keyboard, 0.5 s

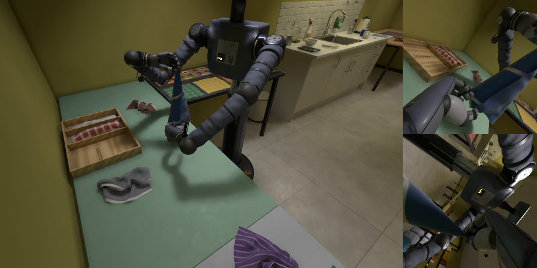R -104 324 899, 76 11 -64, 64 0 77, 0, tips 13 44 124, 20 51 126, 4 48 125, -12 47 122, -28 49 110. L -109 570 810, 19 29 94, 98 0 -20, 27, tips 15 -25 124, 21 -68 125, 4 -67 125, -13 -68 121, -28 -71 109. Base. Camera 732, 1 61 79, 100 -2 0

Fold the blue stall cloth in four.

L> d10 r1 w17 k1 e7
